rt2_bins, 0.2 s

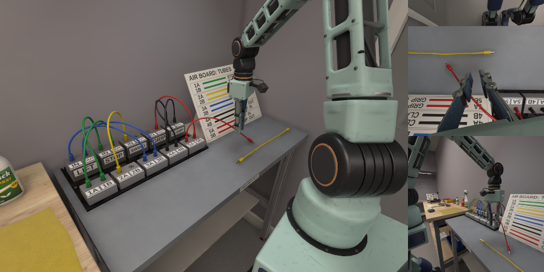R 397 -267 121, -6 -1 -100, -16 99 0, 20. Base. Camera 42 395 518, 53 -67 -52, -77 -64 4

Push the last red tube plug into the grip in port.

0 121 104 123 123 152 172 218 128 128 128
